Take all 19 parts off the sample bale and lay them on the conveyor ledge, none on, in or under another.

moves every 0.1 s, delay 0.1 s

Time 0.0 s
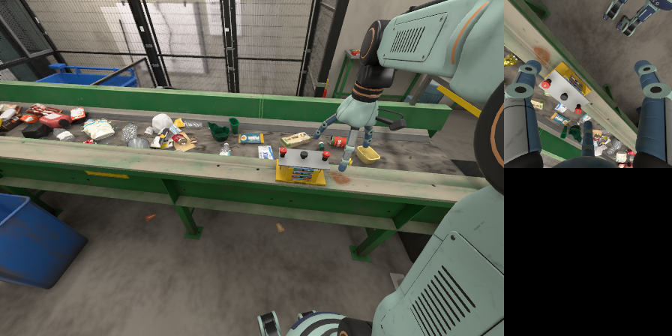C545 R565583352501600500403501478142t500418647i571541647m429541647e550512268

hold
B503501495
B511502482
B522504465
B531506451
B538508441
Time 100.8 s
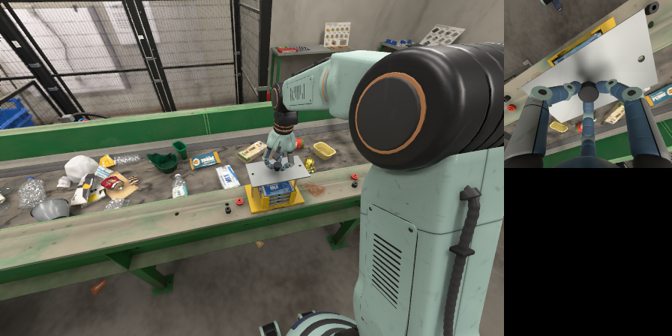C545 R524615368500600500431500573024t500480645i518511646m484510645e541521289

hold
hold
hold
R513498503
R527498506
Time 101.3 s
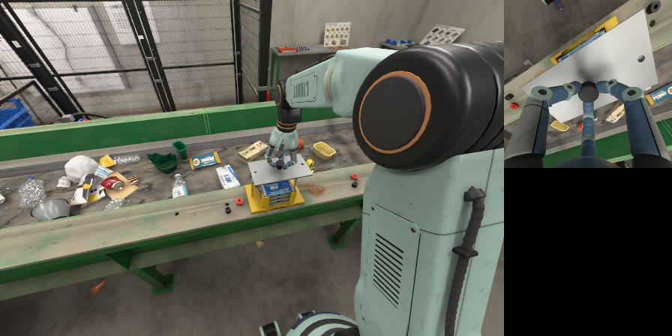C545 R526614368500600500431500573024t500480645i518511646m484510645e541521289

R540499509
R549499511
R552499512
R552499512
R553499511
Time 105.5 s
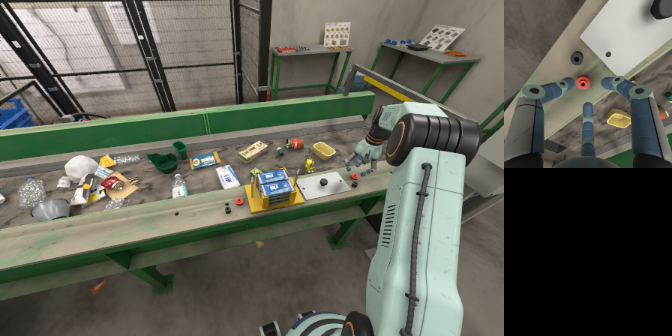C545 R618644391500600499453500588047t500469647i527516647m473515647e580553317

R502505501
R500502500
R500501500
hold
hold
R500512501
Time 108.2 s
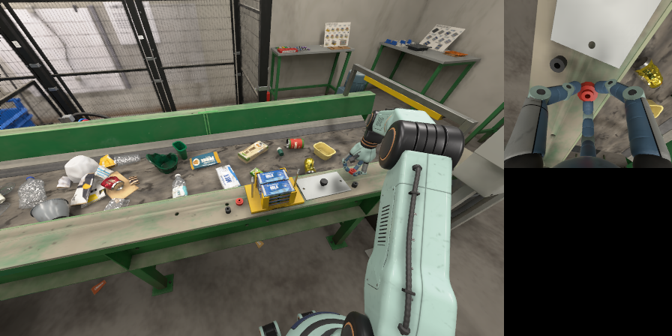C545 R615650394501600500496500600025t500480645i517510645m482510645e581558320

R493516504500517500500
R497514501
R499508500
R500503500500500500500
hold
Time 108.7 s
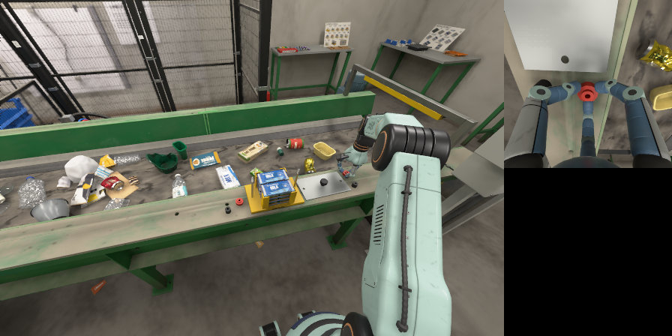C545 R612656396500600500523500597025t500480645i517510645m482510645e579562323

hold
Rt500510496i487493494m514492493
Rt500504499i495498498m505497498
Rt500499500i501500500m499500500
Rt500497500i503502500m497502500
Rt500495500i504502500m496502500
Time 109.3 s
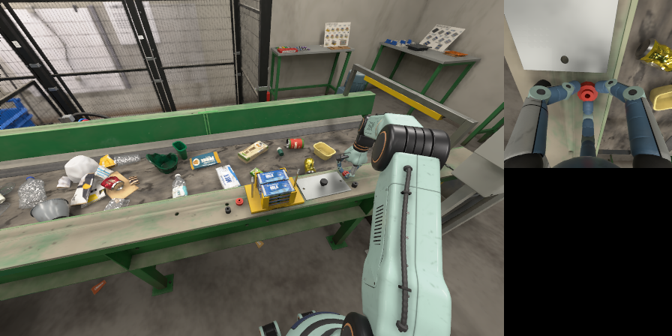C545 R612656396500600500523500597027t500478646i518510645m481511645e579562323

Rt500482501i516510501m484509501
Rt500472501i525515501m475514501
Rt500470501i528516501m472516501
Rt500480500m476514500
Rm482511499
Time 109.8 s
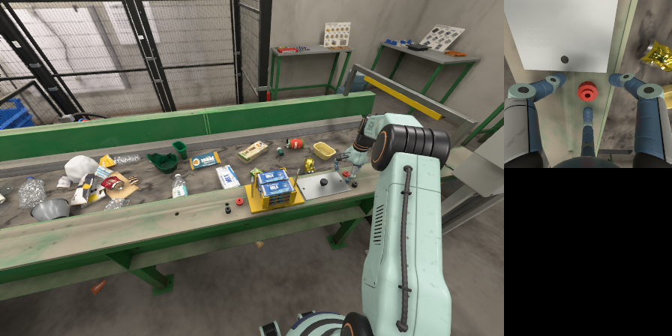C545 R612656396500600500523500597082t500449647i542524647m459524647e579562323

Rt500496500m488507498
Rt500497500m496502499
Rt500497499m504498500
Rt500497499m506496501
Rm505497501
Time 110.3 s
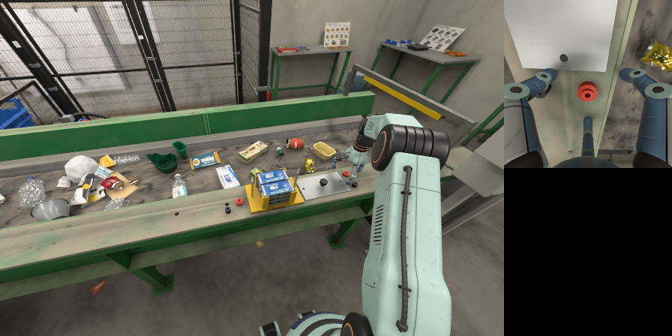C545 R612656396500600500523500597108t500440647i552530646m442533646e579562323

hold
Rt500498500
Rm502499500
R500498500
R500488500
R498476499
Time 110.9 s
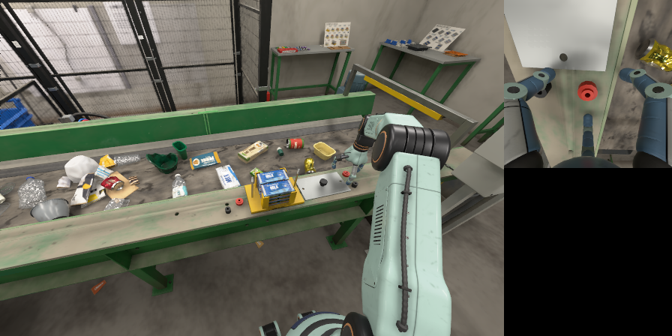C545 R612655396500600500523500597106t500438646i552530646m448530646e579562322

R490462495500499500500t500501500
R480453490500497500500
R467454483500494500500t500502500
R457459478499493500500
R453465475499492500500
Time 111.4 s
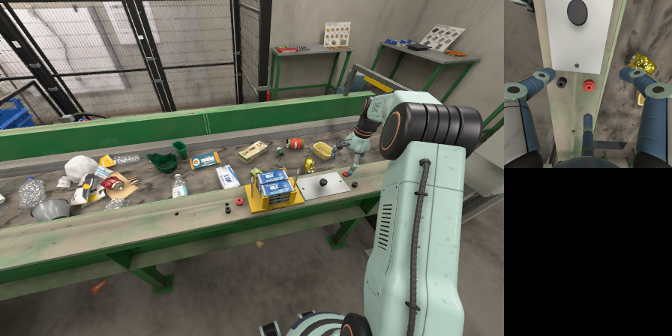C545 R601634391501600501517499599105t500439646i552530646m448530646e573546315

R450468475499491501500
R447472475499490501500
R446478476499490500500
R443485478499490500500
R439491480499490501500
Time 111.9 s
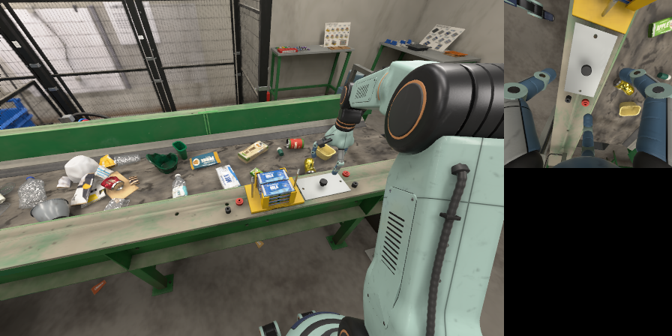C545 R573619377501600501499499600104t500440646i552530646m448530646e558527299

R437496482499490501500
R437499483499491501500
R437501483499492501500
R439501483499493501500
R449503486500495501500
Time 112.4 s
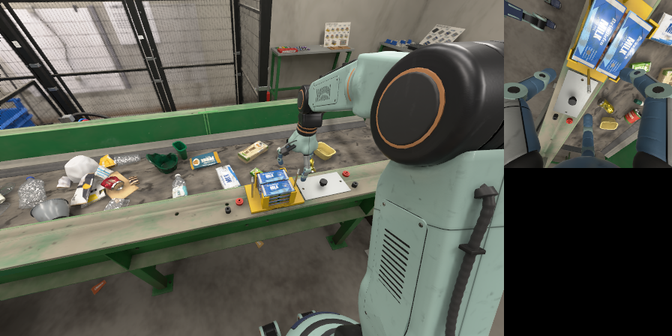C545 R539617368501600500483500598104t500440646i552530646m448530646e546521289

R460504489500497501500
R477506494
R491507498
hold
R500501500500499500500
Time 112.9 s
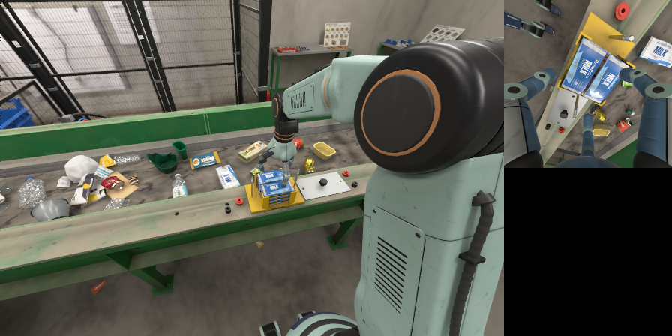C545 R524620363500600500479500598104t500440646i552530646m448530646e541520287

hold
hold
Rt500515500i502501501m498501501
Rt500509502i504503500m496502500
Rt500511501i504503500m496502500
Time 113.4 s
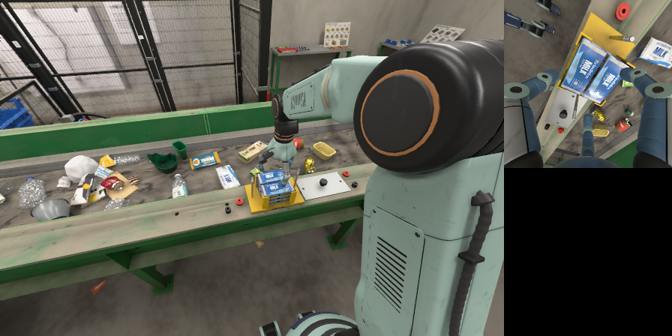C545 R524620364500600500478500598101t500448647i553531647m447531647e541520287

Rt500519496i505503500m496503500
Rt500519496m497502500
Rt500519495i504502500m497502500
Rt500517493i504502500m497502500
Rt500516493m497502500
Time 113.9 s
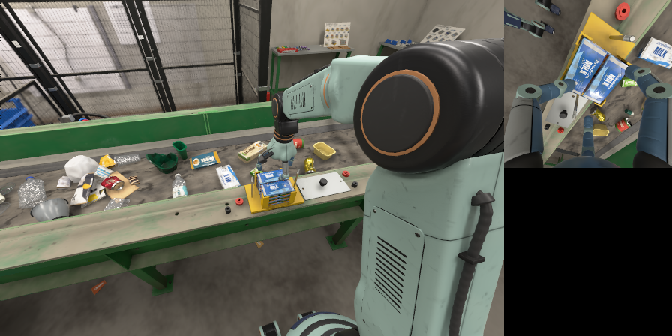C545 R524620364500600500478500598093t500473642i560534647m441534647e541520287

Rt500514494i503502500m497502500
Rt500511496i503502500m497502500
Rt500509497i503502500m497501500
Rt500509497i503502500m497501500
Rt500509497i504502500m497502500
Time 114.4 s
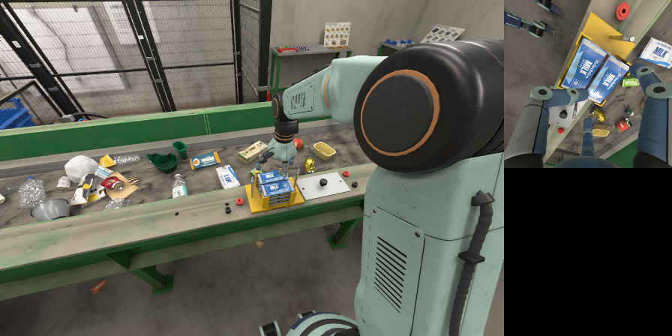C545 R524620364500600500478500598087t500493634i565538647m437537647e541520287

Rt500509496i504502499m497502500
Rt500509496i504502499m497502500
Rt500509495i504502499m497502500
Rt500509494i504502499m496502499
Rt500509494i504502499m496502499
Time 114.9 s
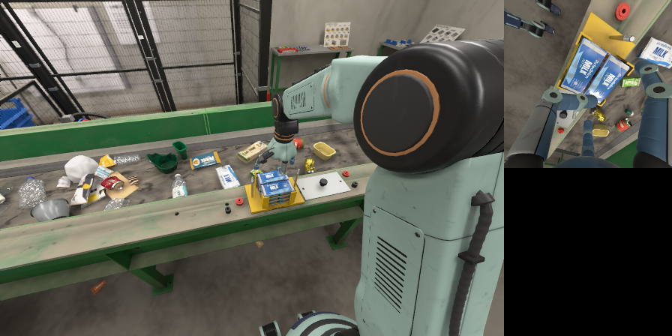C545 R524620364500600500478500598095t500507628i571541646m432540647e541520287

Rt500508494i503502499m496502499
Rt500508493m496502498
Rt500508493m497502499
Rt500507493
R500501500t500507493
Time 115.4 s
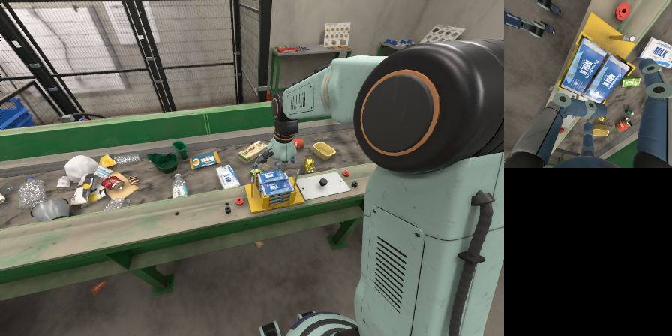C545 R524620364500600500478500598114t500522617i575543645m425543645e541520287

R500512500t500506494
R500525499
R500532499
R500533500t500500495
R500526500t500498500
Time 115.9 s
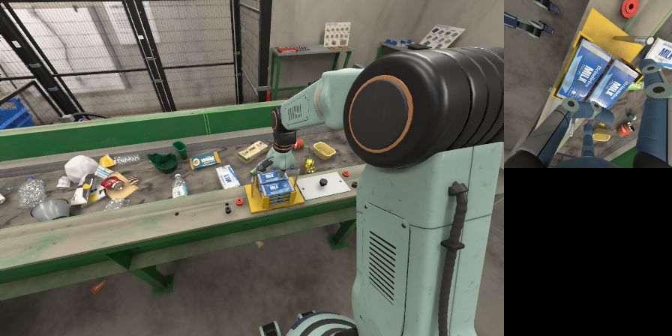C545 R524629363500600500478500598119t500529610i575543645m425544645e540522291

R500515500t500498501
R500507499t500498500
hold
Rt500500498
Rt500500497
Ri497498501m503498501
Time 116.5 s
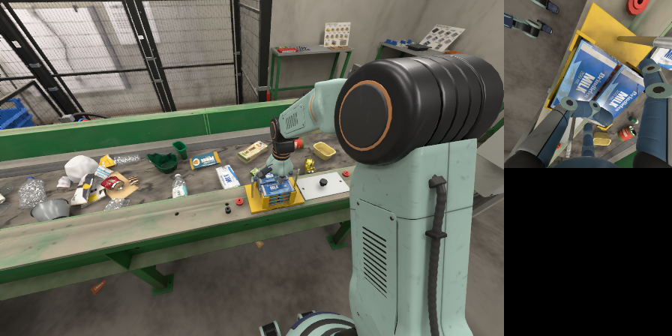C545 R524637363500600500478500598117t500527608i575543645m425544645e539525294

Rt500500497i498499500m502499500
Rt500501496i498499500m502499500
Rt500501496i497499500m502499500
Rt500501497i496498501m503498501
Rt500500497i496497501m504498501
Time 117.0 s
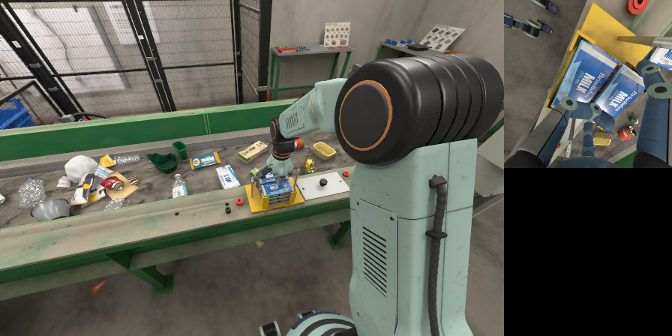C545 R524637363500600500478500598113t500528602i571541645m428542645e539525294

Rt500499499i496497501m504498501
Ri496498501m504498501
Rt500499499i496498500m503498500
Ri496498501m503498501
Rt500499498i495498501m504498501
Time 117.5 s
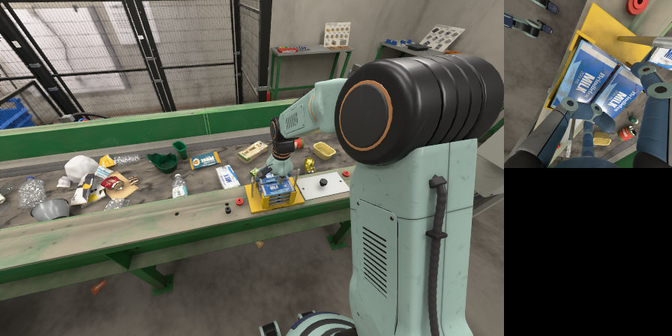C545 R524637363500600500478500598104t500527599i566538646m433538646e539525294

Rt500500498i493497501m506497501
Rm506498501
Ri494499501
R501495499
R501488497
R501481492
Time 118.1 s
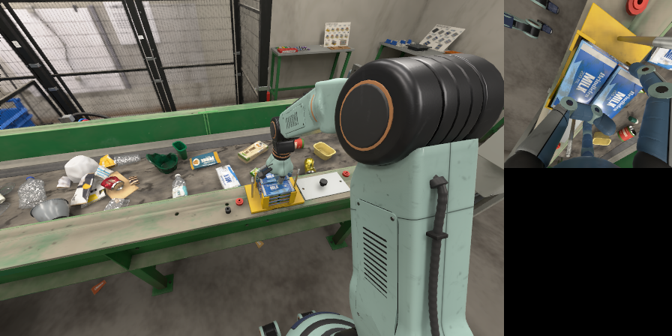C545 R524637363500600500478500598102t500527596i565536646m433537646e539524294

R502476488
R499471490
R494467494
R486473496
R480484496
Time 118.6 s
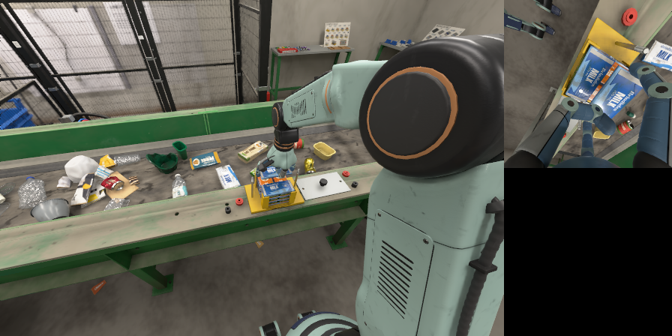C545 R524622359500600501478500598102t500527597i565536646m433537646e541519284

R484493497
hold
hold
hold
R486500499500490501500
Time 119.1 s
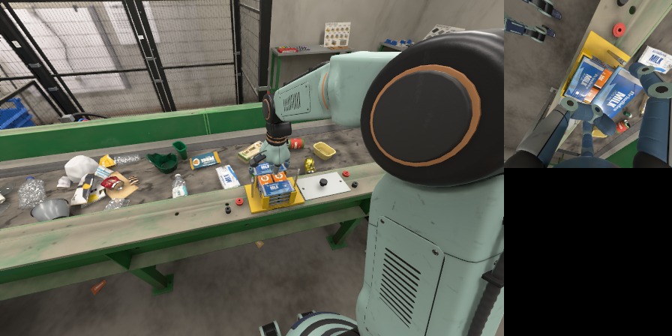C545 R518617357500600500478500598102t500527596i565536646m433537646e540518283

R471500498500479501500
R465500498500471500500
R465500499500466500500
R467500499500464500500
R468500498500463501500
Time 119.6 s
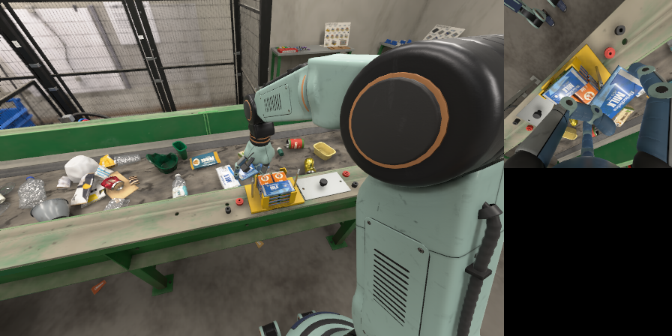C545 R504617357500600500441500581102t500527597i565536646m433537646e535519284

R469500498500463501500
R469500498500462501500
R469501498500463500500
R467501498501464500500
R466508498501466501500
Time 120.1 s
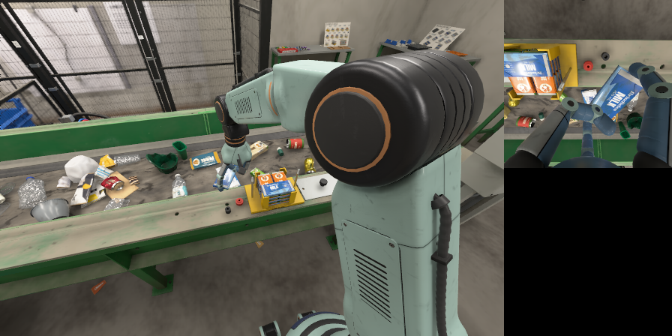C545 R488617356500600500404500528102t500527596i565536646m433537646e528523288

R466517498500468501500
R477534499500481501500
R490549500500494501500
R498557500
R501558500
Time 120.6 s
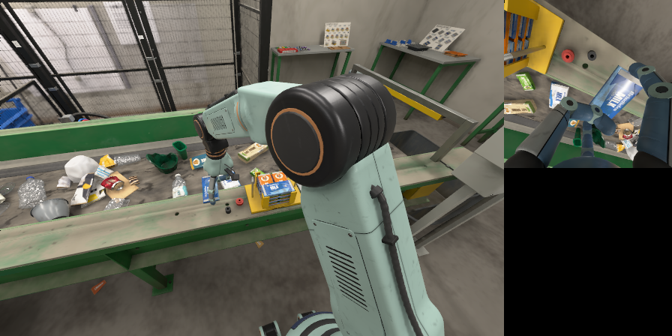C545 R473631355500600500402500478102t500527596i565536646m433537646e519530294

R501549499
R501537499
R501523500
R501513500
R500506500
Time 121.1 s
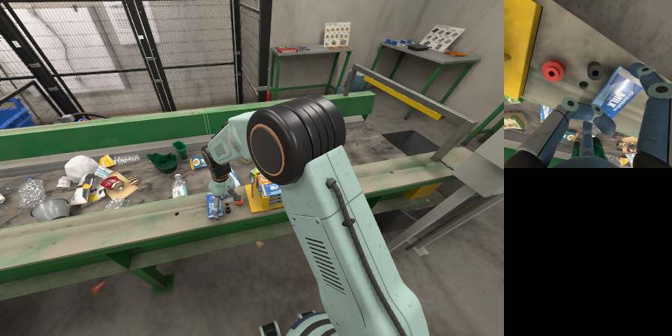C545 R473655355499600499402499478102t500527597i565536646m433537646e514539301

hold
hold
hold
Ri503501500m497502500
Ri502501500
hold
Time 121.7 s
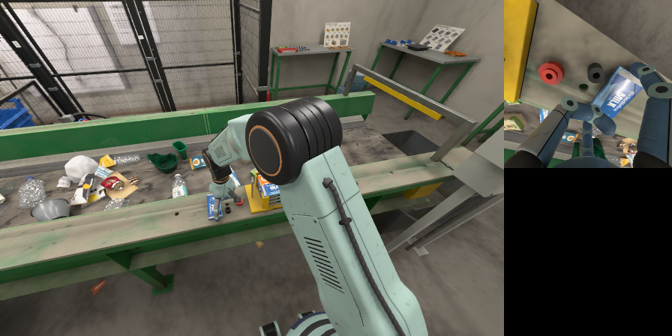C545 R473656355499600500402499479103t500527596i565536646m432537646e513539302

Ri502501500m497502499
Rt500500501i501502500
Rt500500502i501502501m498502500
Ri501502500m499502500
Ri502502500m499502500
Rt500499498i503502499m498502499
Rt500499498i503502499
Ri503502499
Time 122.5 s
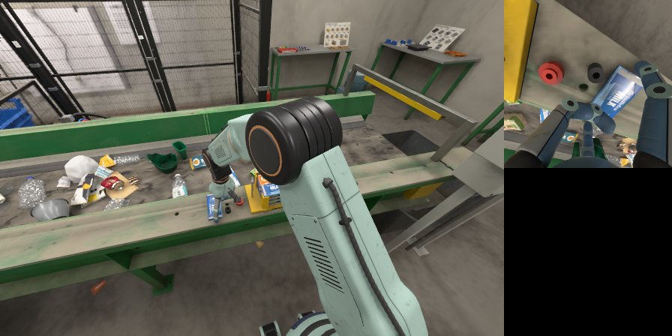C545 R473656355499600500402499479113t500526597i571541646m426543645e513539302

Rt500500498i503502499
R500499500t500500499i503501499
R500489500i502501499
R500476500t500500501
R500460500
R500448500
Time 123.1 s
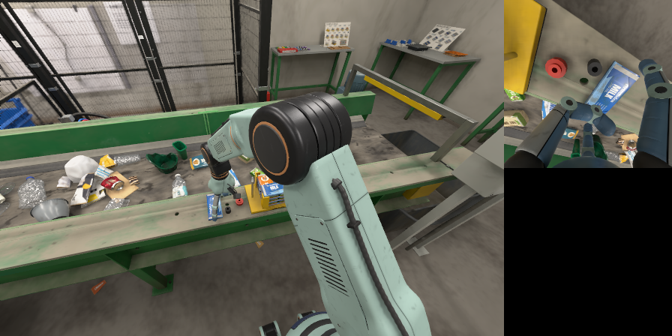C545 R473651355499600500402499479116t500526596i575543644m425543644e515537300

R500441500500502499500t500501501
R503441500500506499500
R514450500500517500500t500501502
R527463499499528500500t500500501
R536480499499534500500t500499498
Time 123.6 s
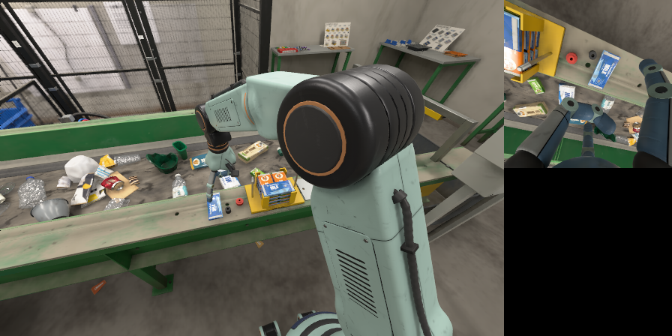C545 R477620355499600501400499497117t500527598i575543644m425543644e523526290

R541493499499538499500t500499499
R542500499499539499500t500499498
R540501498499537500500
R541501498500538500500
R542501498500538499500
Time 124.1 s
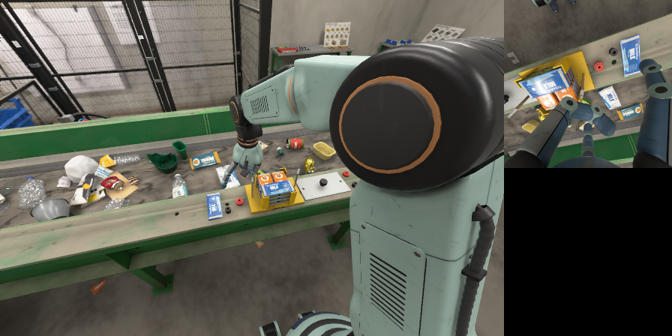C545 R499617354499600500423499563116t500526595i575543644m425543644e533519284

R545501498499537499500
R548501498499536499500t500500501
R543503498500527499500t500501501
R536506498500518499500t500501501
R521507500500509499500t500501501
